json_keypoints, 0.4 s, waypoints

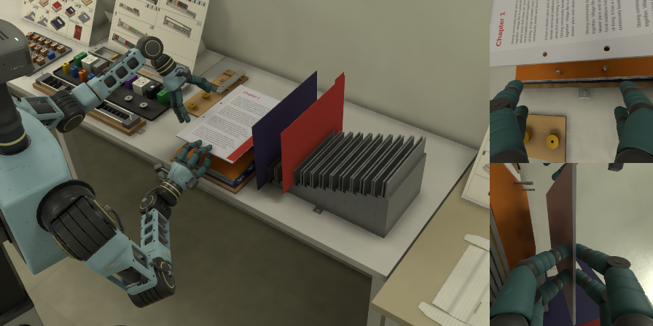R 531 75 96, 93 22 30, -29 -7 95, 0, tips 18 -7 130, 19 7 130, -19 7 131, -19 -7 130. L 635 258 96, 33 -44 -84, -94 -23 -24, 112, tips 19 66 131, 19 -66 131, -19 -66 131, -19 66 131. Base. Camera -123 -1065 1211, 42 61 -67, 79 -62 -7
{"right": {"points": [419.5, 47.8, 59.8, 533.7, 75.5, 86.0, 527.9, 74.1, 105.1], "thumb": [18.5, -6.7, 130.1], "index": [18.6, 6.9, 130.4], "middle": [-18.6, 6.8, 130.6], "ring": [-18.6, -6.6, 130.1]}, "left": {"points": [595.9, 311.4, 196.0, 573.0, 243.0, 79.7, 697.0, 273.9, 111.7], "thumb": [18.6, 66.1, 131.0], "index": [18.6, -66.1, 131.1], "middle": [-18.6, -66.0, 131.4], "ring": [-18.6, 66.2, 131.0]}, "base": [0.0, 0.0, 0.000]}

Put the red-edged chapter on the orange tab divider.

{"right": {"points": [414.0, 54.4, 69.8, 529.7, 82.6, 87.6, 525.1, 81.6, 107.5], "thumb": [18.5, 12.8, 119.6], "index": [18.6, -30.8, 97.5], "middle": [-18.6, -32.9, 94.8], "ring": [-18.6, 28.2, 104.3]}, "left": {"points": [595.7, 311.5, 196.1, 572.9, 243.0, 79.8, 696.8, 274.0, 111.8], "middle": [-18.6, -65.9, 131.5]}, "base": [0.0, 0.1, 0.000]}
